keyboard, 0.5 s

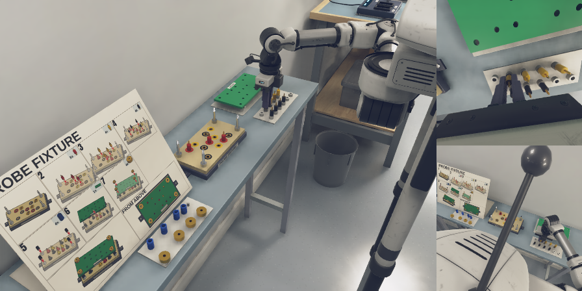R 158 678 1104, 0 100 0, 51 0 86, 12. Base. Camera 710, -1 61 79, 100 1 0

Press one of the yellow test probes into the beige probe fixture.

> a7 r60 s3 x12
